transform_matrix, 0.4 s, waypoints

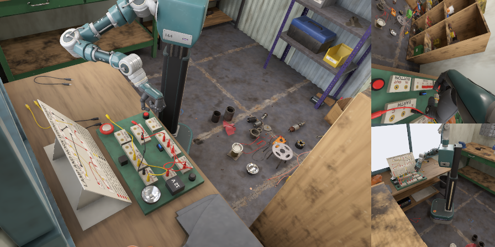R 413 -4 929, 47 7 -88, -17 98 -2, 9, tips 18 30 107, 18 64 108, 6 43 74, -10 40 66, -21 39 60. Base. Camera 1211 182 1791, -67 -3 -74, -19 97 14
matrix: -0.865 -0.172 0.471 0.413 -0.159 0.985 0.068 -0.004 -0.475 -0.017 -0.880 0.929; gripper: 0.009; thumb: 0.018 0.030 0.107; index: 0.018 0.064 0.108; middle: 0.006 0.043 0.074; ring: -0.010 0.040 0.066; little: -0.021 0.039 0.060
base: 0.000 0.000 0.000

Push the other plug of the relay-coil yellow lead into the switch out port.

matrix: -0.873 -0.476 0.108 0.393 -0.475 0.879 0.037 -0.117 -0.112 -0.019 -0.993 0.912; index: 0.017 0.064 0.108; middle: 0.006 0.044 0.074; ring: -0.010 0.040 0.065
